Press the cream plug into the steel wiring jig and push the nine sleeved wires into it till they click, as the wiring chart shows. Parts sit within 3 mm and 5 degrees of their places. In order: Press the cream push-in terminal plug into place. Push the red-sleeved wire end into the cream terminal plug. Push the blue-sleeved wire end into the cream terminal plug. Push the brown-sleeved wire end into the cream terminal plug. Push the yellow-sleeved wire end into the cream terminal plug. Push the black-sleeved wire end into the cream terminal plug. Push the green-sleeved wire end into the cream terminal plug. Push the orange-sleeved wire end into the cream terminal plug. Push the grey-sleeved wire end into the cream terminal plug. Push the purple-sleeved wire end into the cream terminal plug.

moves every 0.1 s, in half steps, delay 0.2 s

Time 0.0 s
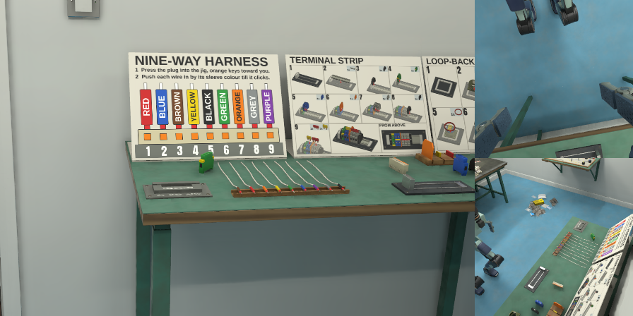C517 R657572549502600500404502471138e674490464

hold
B502501501
B507504503
B514509505
B521513508
B527517511
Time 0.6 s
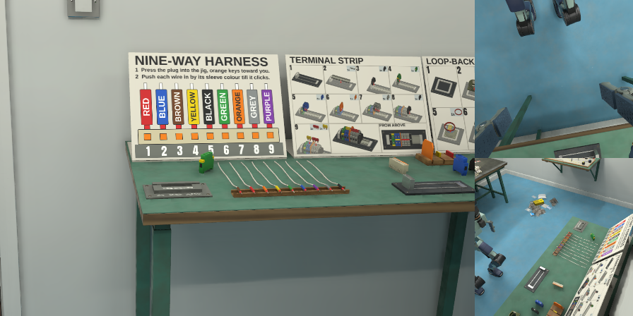C517 R653572552501600500405501470138e672490466

B533521513
B540525515
B545528517
B548530519
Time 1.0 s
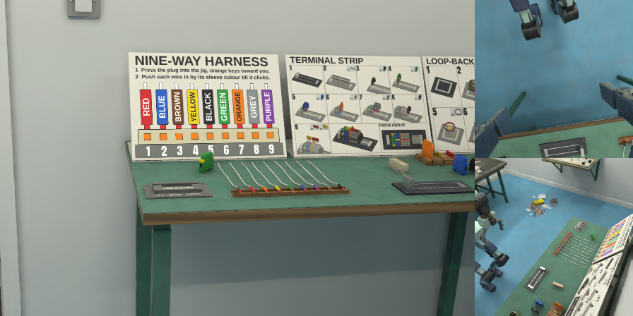C517 R638572561501600500406501467138e659490477

B552533521
B555536522
B558537523
B560538524
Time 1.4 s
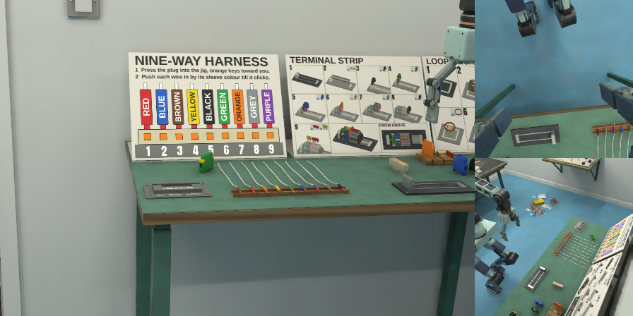C517 R611572576502600500408501461138e637490493

B559538523
B560538523
B558537523
B557537523
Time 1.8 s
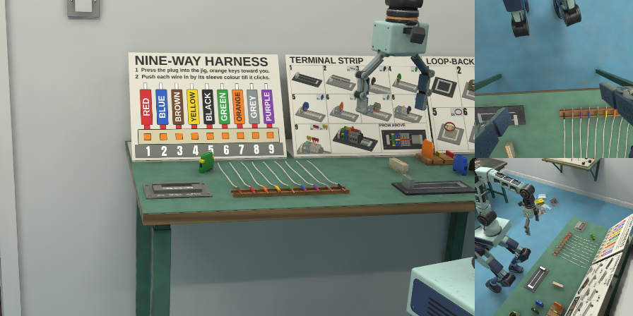C517 R574572593502600500411502454138e610490510

B555535522
B552533520
B548530519
B542527517
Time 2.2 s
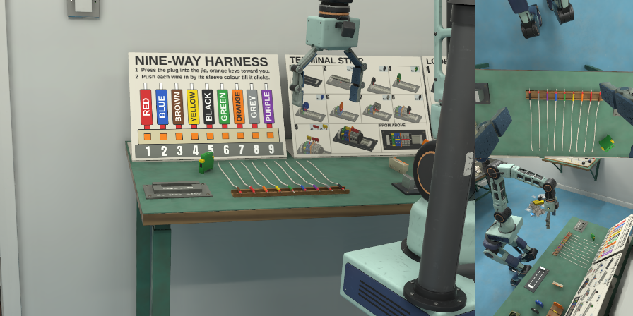C517 R543572604502600500414502448138e584490524

B538524515
B533520513
B526516510
B519512508
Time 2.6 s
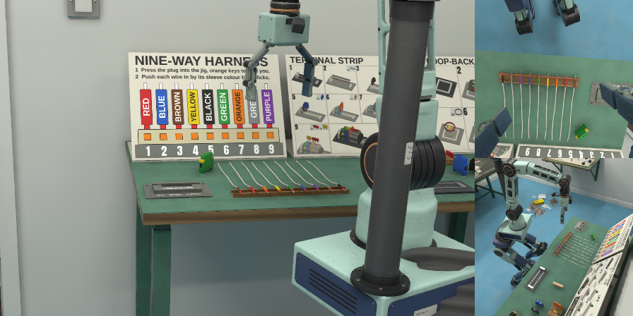C517 R525572610502600500417502445138e566490533

B512508505
B506504502
hold
hold
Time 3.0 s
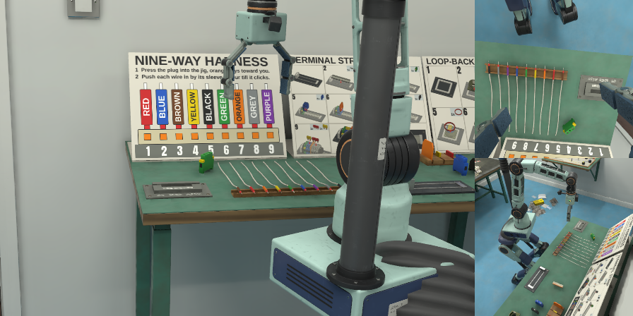C517 R517572612502600500417502444138e559490536

hold
hold
R515502509500500500460
R536504522500500500460
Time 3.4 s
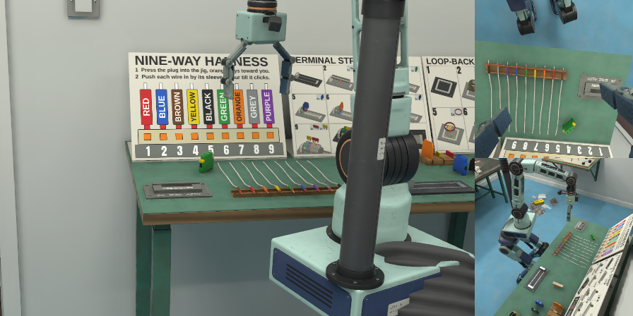C517 R517572612502600500417502444138e559490536

R560510536500502500460
R579516548500506500460
R598520559500508500460
R610522566500508500460
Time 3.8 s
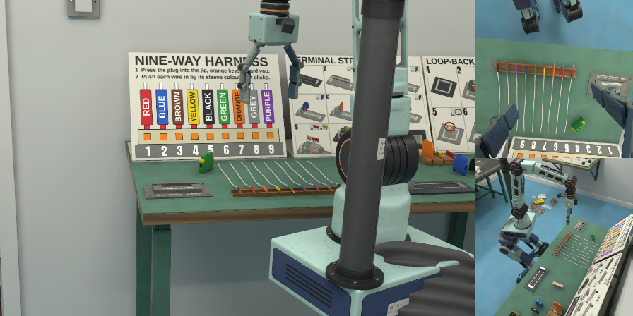C517 R529574619501600500416501445105e560491538

R614526571501508498460
R613528573501508498460
R612528574501508498467
R612530574501508498500
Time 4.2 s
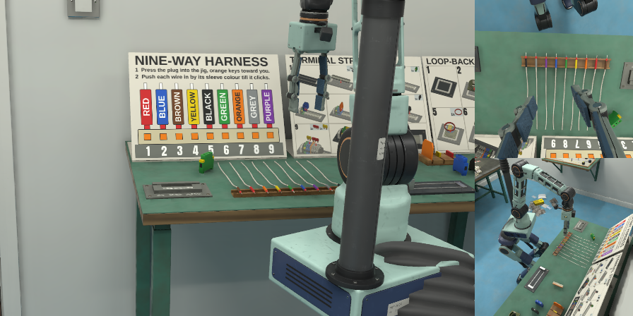C517 R556580635501600500413501451040e560493548

R611532572501508498500
R608534570503508499500
R606538569503508499500
R604542568503510499500
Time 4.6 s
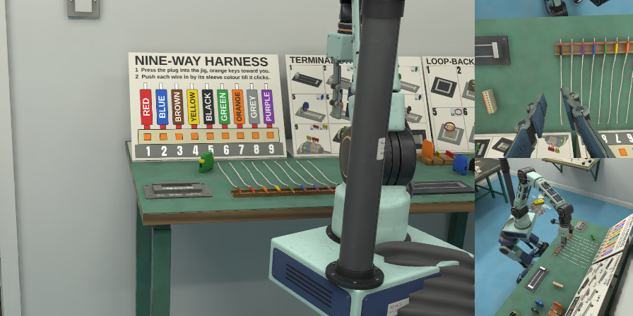C517 R577586649501600499410501456029e564499564

R604546568501510498500
R601548565501508498500
R590550559503508499500
R575548550503506499500
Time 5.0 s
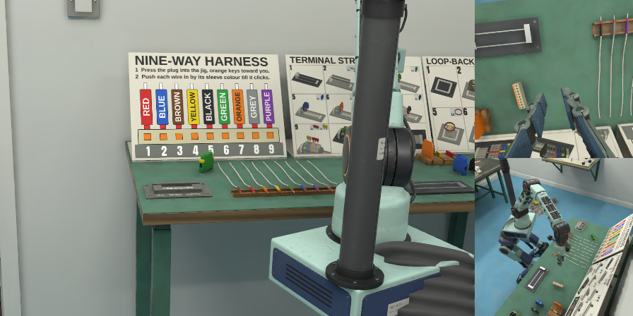C517 R600596663501600499408501462029e572511582

R557548537503504499500
R542548530
R525542520
R513534510
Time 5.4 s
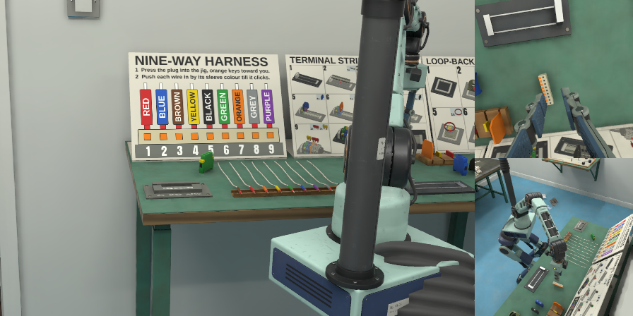C517 R614607671501600499406501465029e580522592

R502520504
hold
hold
hold
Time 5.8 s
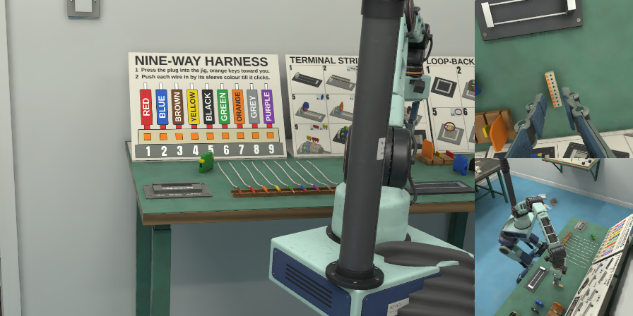C517 R616612673501600500406501465029e581524594

R500514500500502500500
R500528500500504500500
R500536500
R501536498
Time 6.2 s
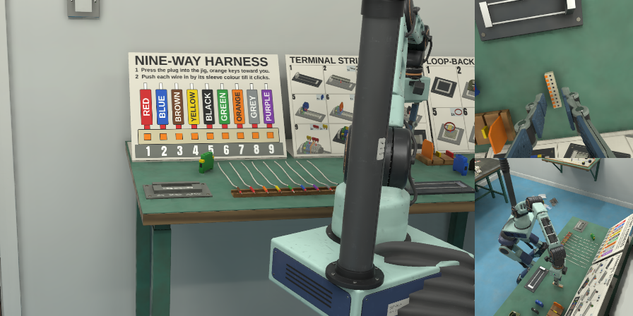C517 R616614672501600500406501466029e581525594

R500532500
R500524500
hold
R498502499
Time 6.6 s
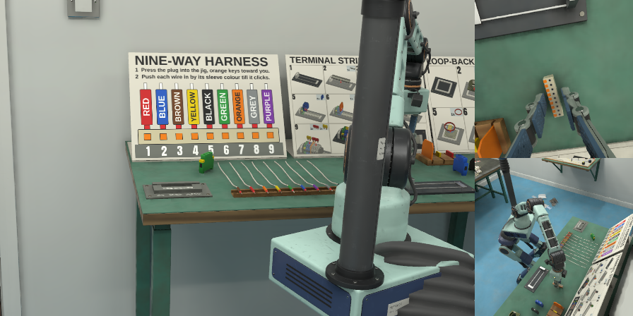C517 R616621672501600500406501466029e581527596

hold
R500500500
hold
hold
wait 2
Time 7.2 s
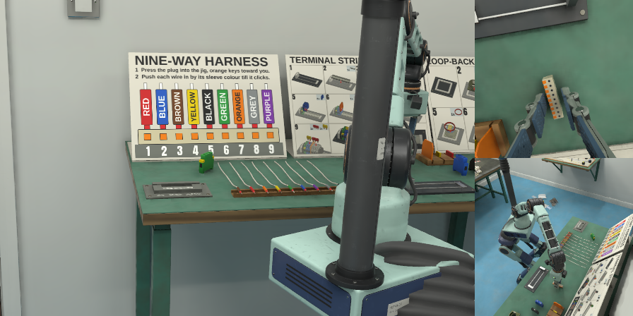C517 R616621672501600500406501466029e581527596

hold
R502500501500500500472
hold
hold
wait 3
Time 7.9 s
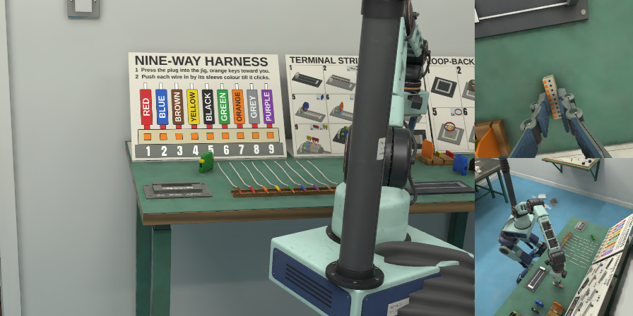C517 R616621672501600500406501466016e581527596

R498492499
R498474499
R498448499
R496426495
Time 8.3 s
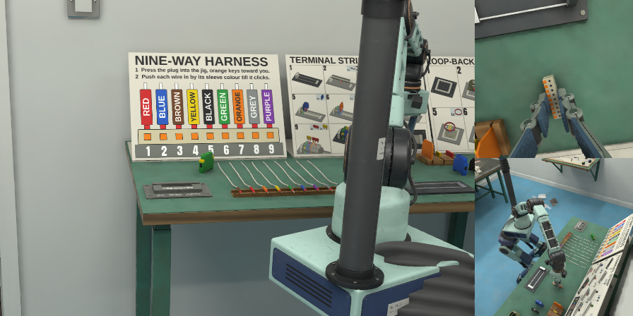C517 R616619672501600500406501466016e581526595

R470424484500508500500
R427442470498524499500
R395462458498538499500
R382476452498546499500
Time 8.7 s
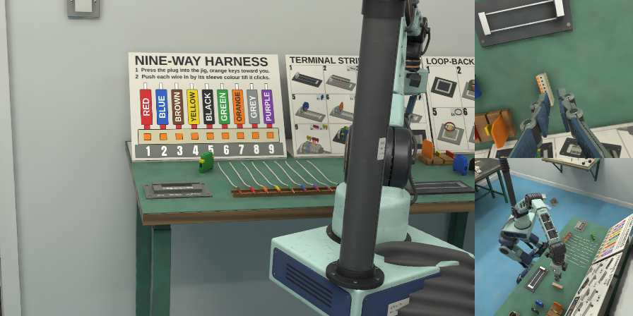C517 R608605669501600501403501474013e576518589

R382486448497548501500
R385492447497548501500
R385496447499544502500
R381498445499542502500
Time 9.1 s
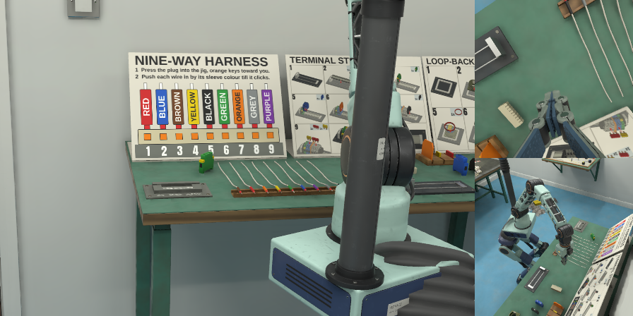C517 R579601657502600500401502513000e562506576

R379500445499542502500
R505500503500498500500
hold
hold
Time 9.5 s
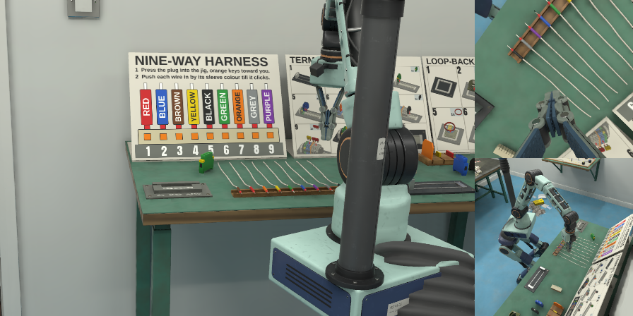C517 R564600650503600501404502528000e555502568

hold
hold
R516494505500480500540
R524488507500460500540
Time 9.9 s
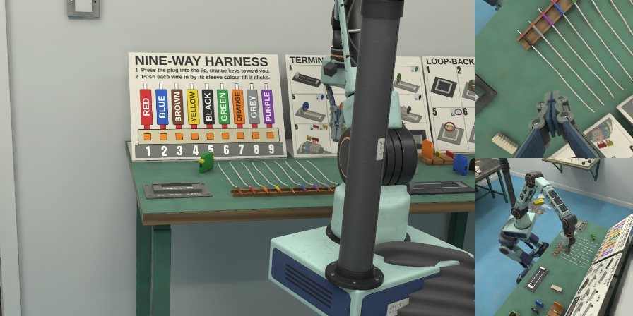C517 R570601652501600500403502524000e557503570

R532490512500444500540
R537498516500436500540
R544504517500432500540
R549506520500432500540
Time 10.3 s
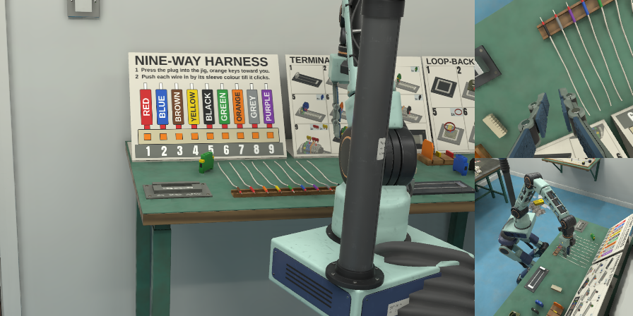C517 R576599655502600500401502486035e561503572

R554510523500430500531
R557512525500430500500
R557514525500432500500
R559516526501432498500
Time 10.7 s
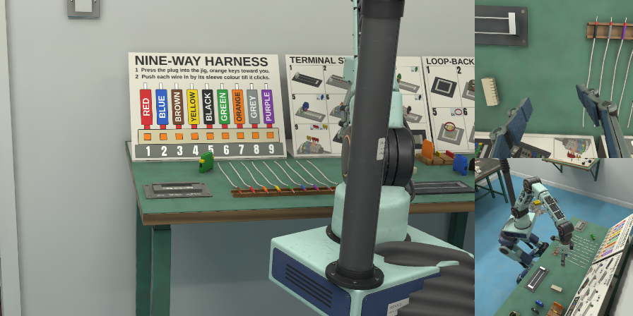C517 R589601661501600501425501433080e568507578

R563518527501430498500
R563518527502430501500
R561520527502432501500
R557522525501432498500
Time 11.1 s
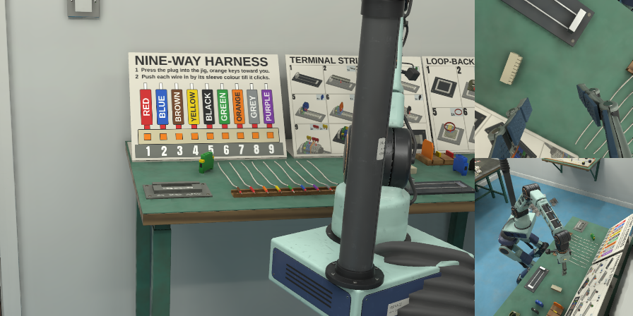C517 R603605667500600501468501405080e577513584

R554524523501430498500
R552526522501432498500
R551528524502444501500
R548532522502456501500
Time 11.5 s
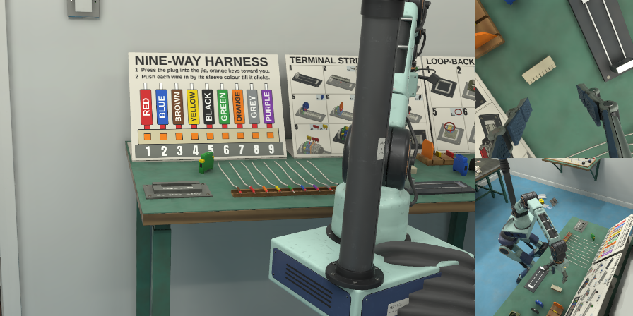C517 R613610671500600501513501401080e586521589

R536532517501476498500
R523526512501492498500
R509514505
hold
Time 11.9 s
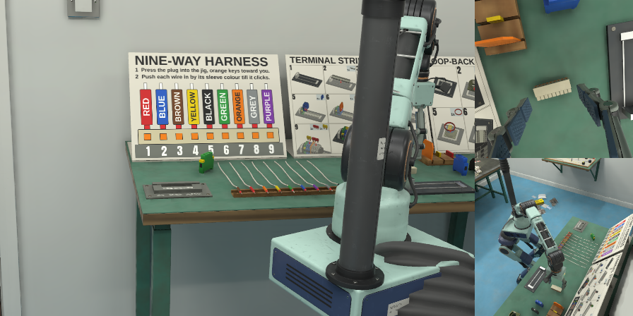C517 R620616675500600501533501406080e592528593

hold
R500500500
R500504500
R499520502500498500500
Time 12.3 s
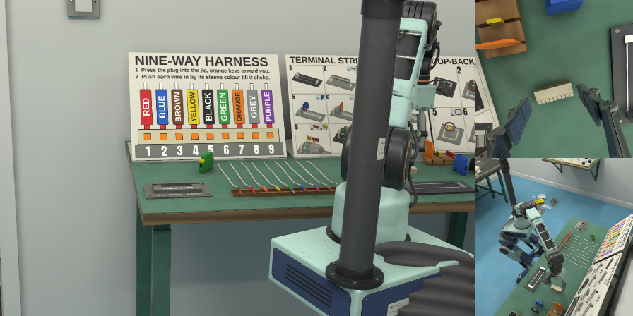C517 R621617675500600502533502406080e592528593

R496536502
R496542502
R499534502
R500520500
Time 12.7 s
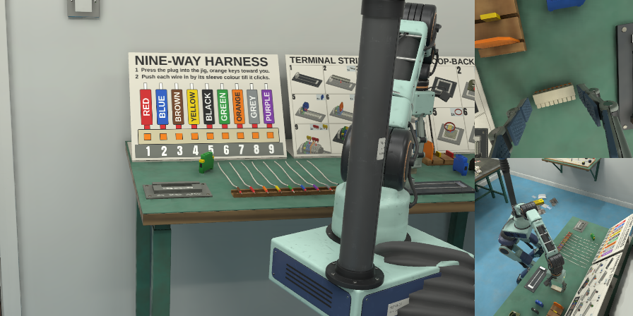C517 R620623675500600501534501406080e593530595

hold
hold
hold
hold
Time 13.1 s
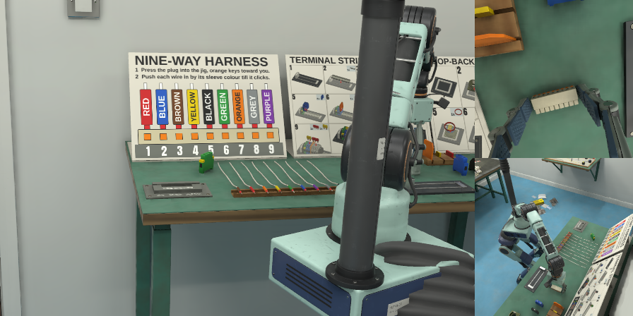C517 R620625675500600501534501406080e593531595

hold
hold
hold
R498500499500500500480
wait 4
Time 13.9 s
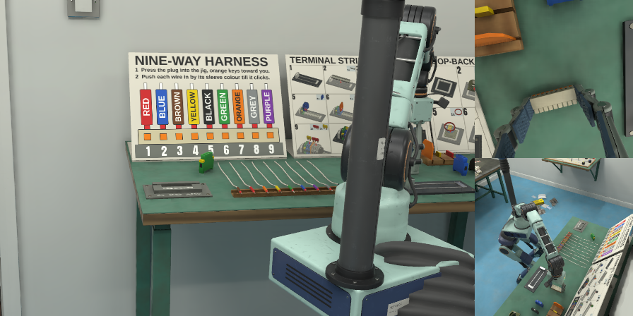C517 R620625675500600501534501406069e593531595

hold
R500490500
R497476501
R487464494500510500500
R469460486500532500500
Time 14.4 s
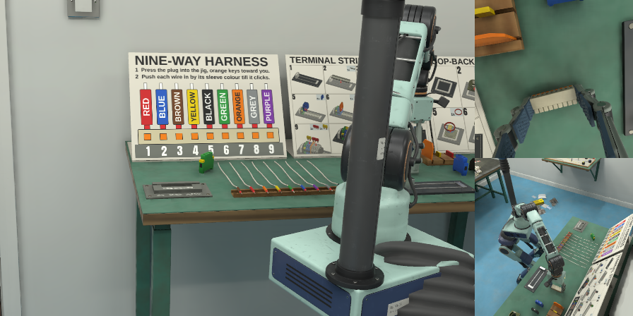C517 R620622675500600502533502406069e592530594

R455464478500550500500
R448474473498558499500
R444486473498564499500
R440492471500566500500
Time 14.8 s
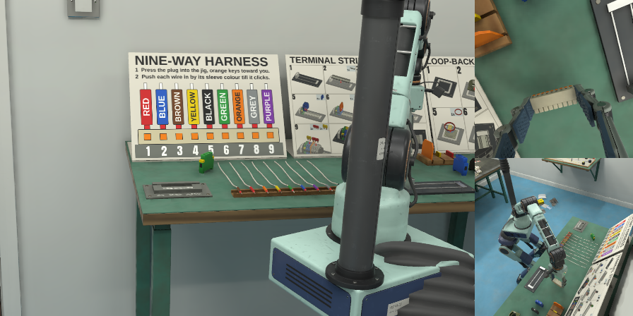C517 R610615670501600502496502400069e585521590

R438500472500566500500
R439506473500564500500
R440512475499564502500
R444516476499564502500
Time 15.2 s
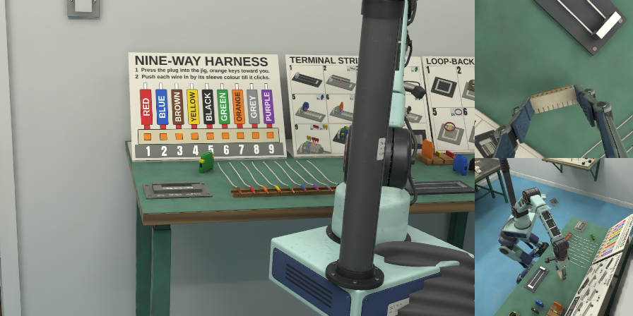C517 R598616665502600502454502411069e576514585

R455522482497550501500
R467530485498526499500
R478532489500510500500
R491526495
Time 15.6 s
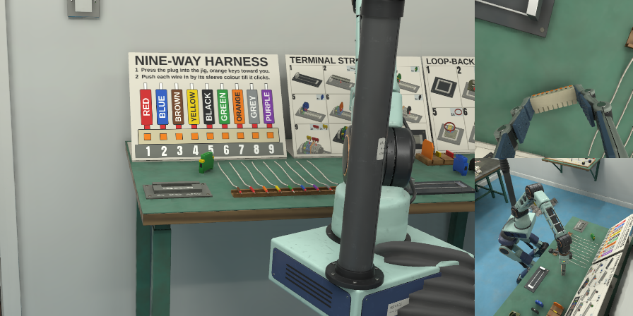C517 R588622660502600500426502433069e569512584

R499518497499500502514
R501508498500500500511
hold
hold
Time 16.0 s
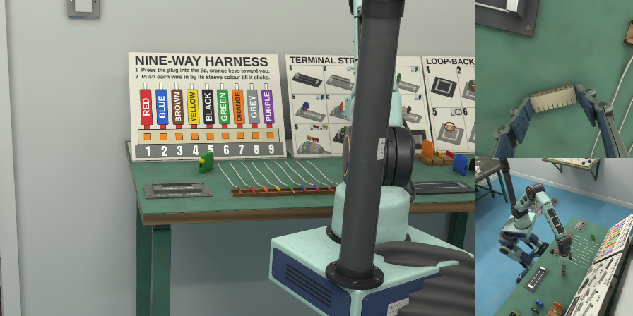C517 R587625660502600501425502434080e569513585

R504500498510500511500
R509500489527500525500
R516496482541500536500e570458435
R516496482546500540500
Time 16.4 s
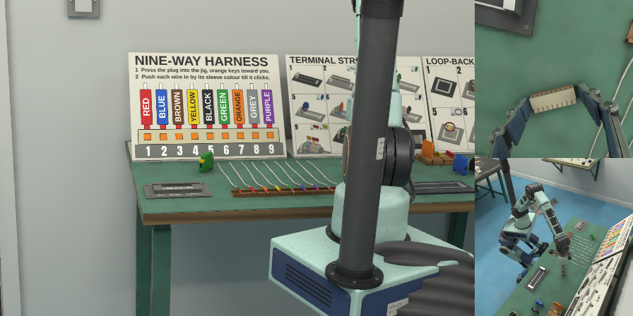C517 R589625658490599514425501434080e573509580

R513498487546500540500
R509498494544500539500
R507500497546500540500
R504502498545500541500
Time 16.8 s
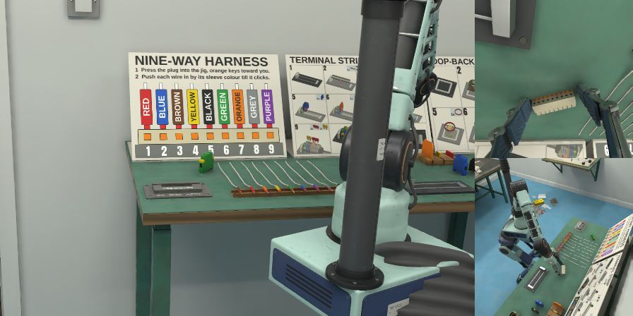C517 R591625655467585541424502435080e592505567

R505500499537500532500
R503498502
hold
R499498502502500501500
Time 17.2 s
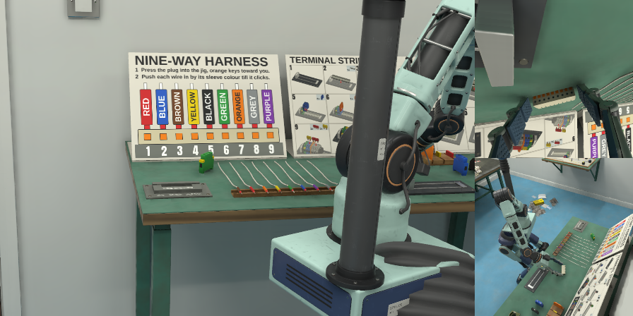C517 R592625655451564560424503435080e611512562

hold
hold
hold
R500500500500500500478
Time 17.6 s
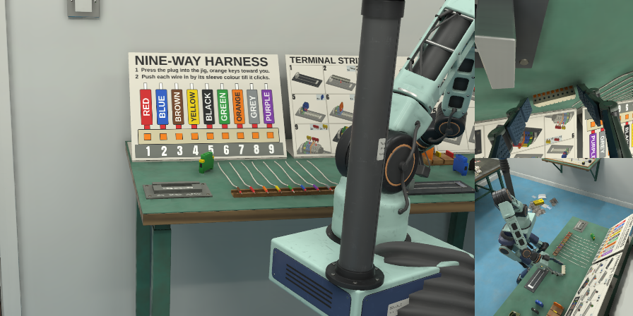C517 R591625655451563560424503435080e612512561

hold
hold
hold
hold
hold
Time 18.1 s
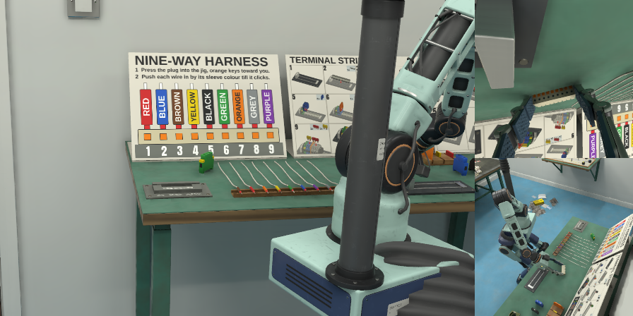C517 R591625655451563560424503435069e612512561

R500490500
R498472499
R481456493494500499500
R452446483487502494500
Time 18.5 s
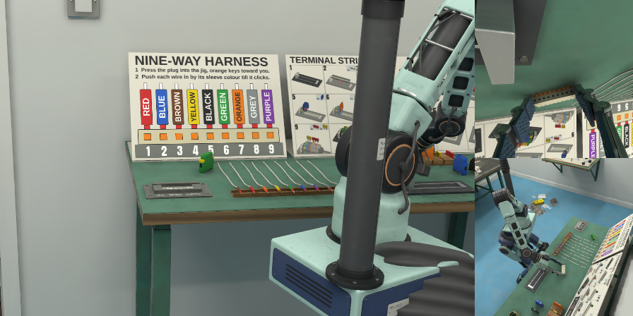C517 R591622655451563560424503435069e610510560

R426448476477506488500
R413458473468508483500
R411468474462510482500
R407476472460510481500
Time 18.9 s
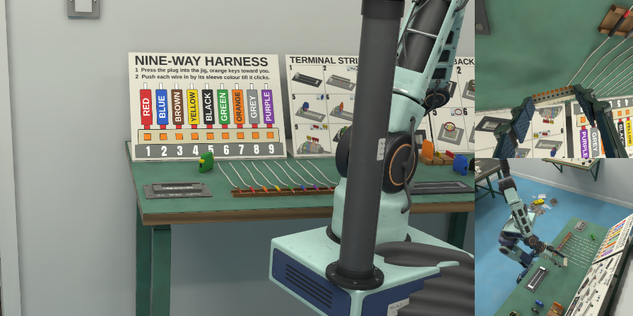C517 R577612651459576551421499438069e590498555

R401478471459510480500
R393482468460510478500
R385486463458510477500
R378490459457512479500
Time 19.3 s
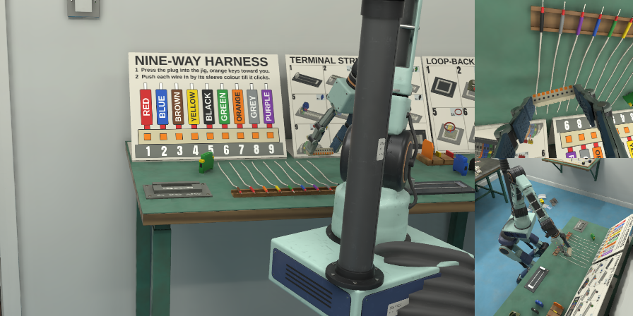C517 R556607644474593528416493446069e572494552

R374496457457512479500
R374500457459512480500
R371502457459512480500
R370502456457512479500
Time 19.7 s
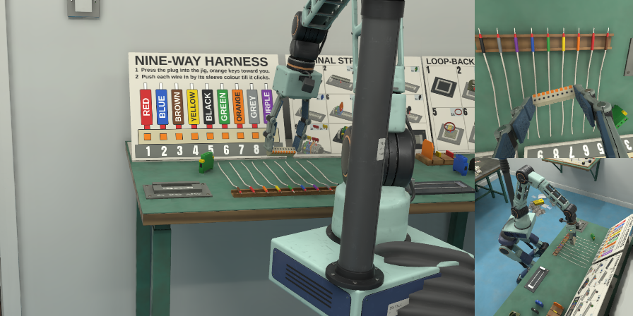C517 R529605635492600499411492456069e560498561

R369504458457512479500
R370508459454512479500
R377516461452514478500
R387522462454514479500
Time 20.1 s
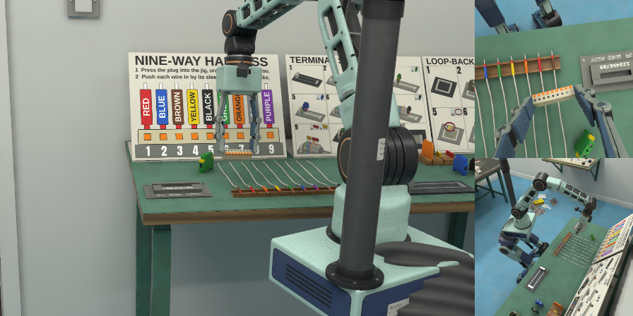C517 R501605627507594467406495466069e542513580

R403524463463510484500
R422524467473508491500
R438526474484506495500
R456530483492504498500
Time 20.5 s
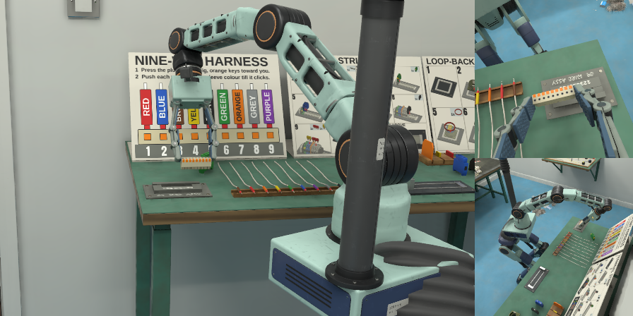C517 R479610619516580442403500474069e523539593

R477528491
R492520498
R497508501
hold
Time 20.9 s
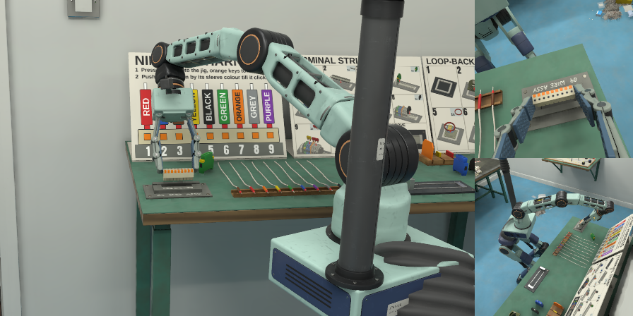C517 R473615617516577438403501476069e519547594

R500500500
hold
hold
R500502500
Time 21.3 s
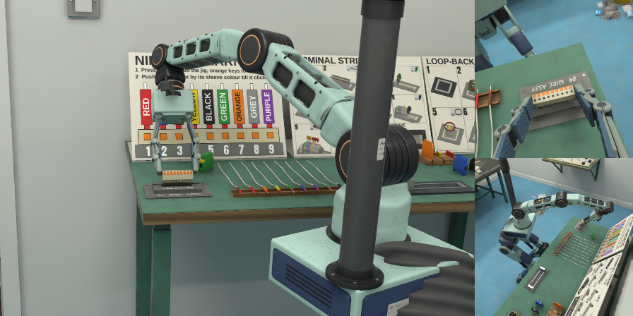C517 R473616617515577439403500476069e519547594

R500506500499498502500
R500508500
R500508500
R499506502
R500504504
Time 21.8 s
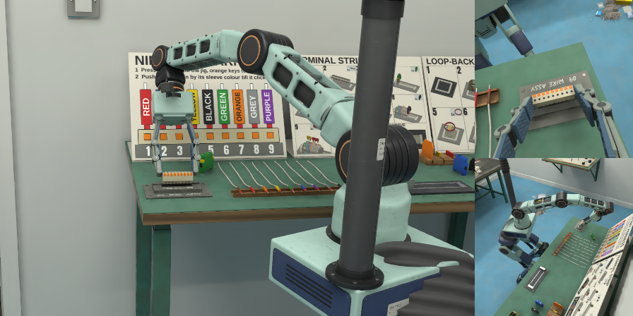C517 R473617617515577438403499475069e519547594

R499506506
R499508502
R499510502
R501510503
